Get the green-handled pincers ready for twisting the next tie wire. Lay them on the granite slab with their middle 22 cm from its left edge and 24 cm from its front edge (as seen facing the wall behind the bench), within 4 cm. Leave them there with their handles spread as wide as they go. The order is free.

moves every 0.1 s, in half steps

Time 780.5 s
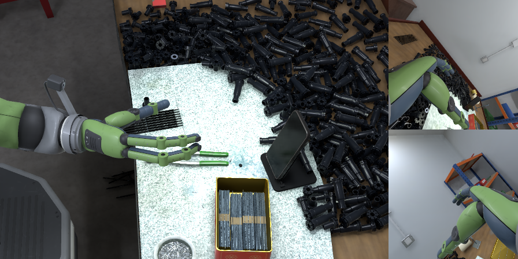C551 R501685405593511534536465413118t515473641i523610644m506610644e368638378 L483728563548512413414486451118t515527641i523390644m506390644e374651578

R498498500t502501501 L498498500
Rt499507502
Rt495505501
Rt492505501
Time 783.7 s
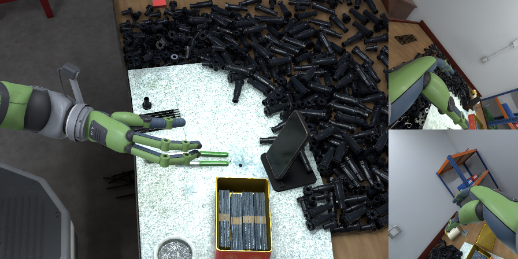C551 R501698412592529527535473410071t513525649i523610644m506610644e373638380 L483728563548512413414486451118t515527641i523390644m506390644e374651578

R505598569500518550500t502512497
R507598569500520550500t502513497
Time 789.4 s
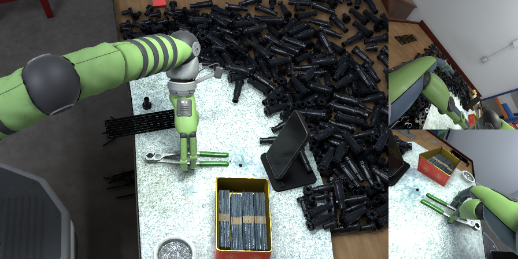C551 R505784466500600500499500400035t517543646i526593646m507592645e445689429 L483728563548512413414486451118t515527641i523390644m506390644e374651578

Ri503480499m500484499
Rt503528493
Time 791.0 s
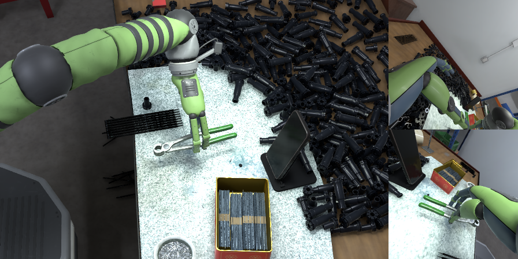C551 R508771471499600500520500402032t514544646i531590646m508593646e441683429 L483728563548512413414486451118t515527641i523390644m506390644e374651578

R513484515500452498500
R511494513500454498500
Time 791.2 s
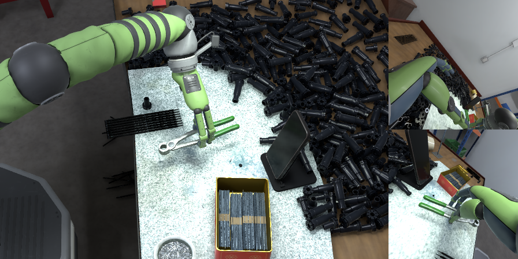C551 R509769472500600500529500404032t514544646i531590646m508593646e441681429 L483728563548512413414486451118t515527641i523390644m506390644e374651578

R511498513500452500500
R509498515500454500500
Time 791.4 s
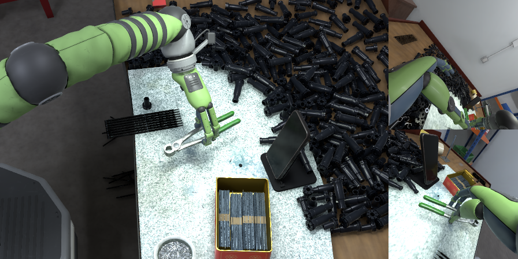C551 R511769473500600500544500410032t514544646i531590646m508593646e440680427 L483728563548512413414486451118t515527641i523390644m506390644e374651578

R509498515500452500500
R509498515500454500500
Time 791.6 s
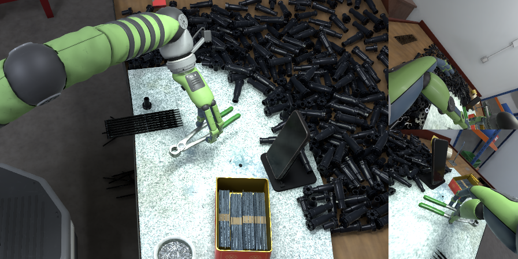C551 R511769474499600500552501414032t514544646i531590646m508593646e440679426 L483728563548512413414486451118t515527641i523390644m506390644e374651578

R509498513500452500500
R511498513500454498500
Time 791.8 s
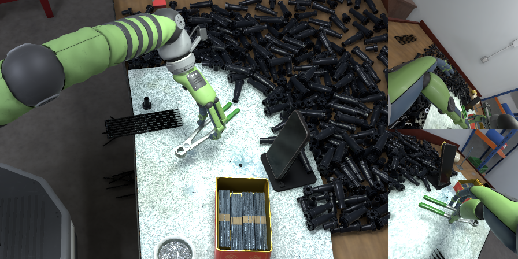C551 R512769476499600500564500423032t514544646i531590646m508593646e439678425 L483728563548512413414486451118t515527641i523390644m506390644e374651578

R511498513500452498500
R511498513502454498500
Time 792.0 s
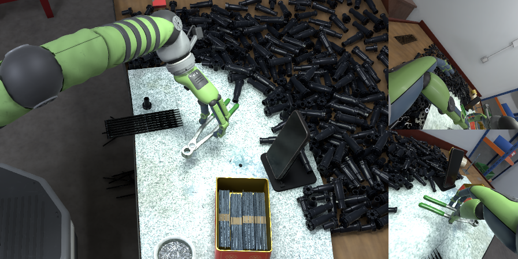C551 R513769477499600500571500430032t514544646i531590646m508593646e439677423 L483728563548512413414486451118t515527641i523390644m506390644e374651578

R509498513502452500500
R509496513500454500500
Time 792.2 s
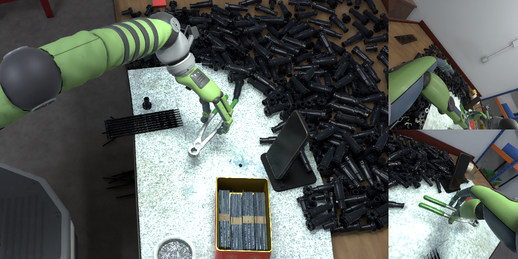C551 R514770478499600500581500442032t514544646i531590646m508593646e439677421 L483728563548512413414486451118t515527641i523390644m506390644e374651578

R509498511500454500500
R511498513500454498500
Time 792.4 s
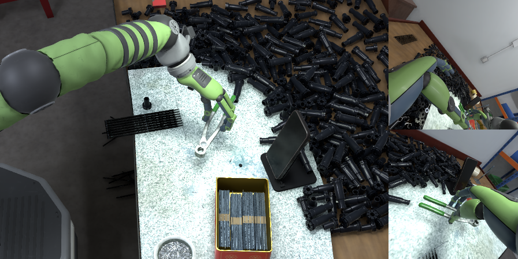C551 R515770479499600500588501452032t514544646i531590646m508593646e439676419 L483728563548512413414486451118t515527641i523390644m506390644e374651578

R511498513502452500500
R511498513502452500500
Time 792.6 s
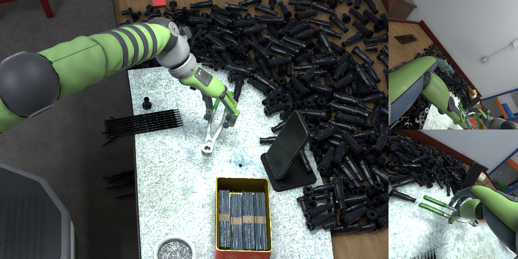C551 R516770480499600500593501463032t514544646i531590646m508593646e439676417 L483728563548512413414486451118t515527641i523390644m506390644e374651578

R511498513500452500500
R509498513500454498500
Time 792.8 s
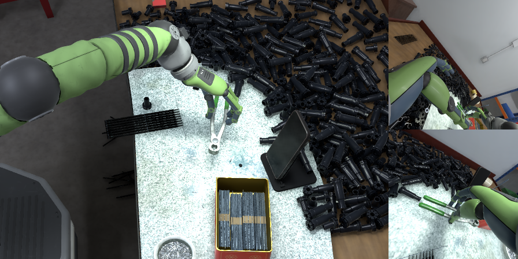C551 R517770481499600500596501472032t514544646i531590646m508593646e439676415 L483728563548512413414486451118t515527641i523390644m506390644e374651578

R509498513500454498500
R509498513502454498500
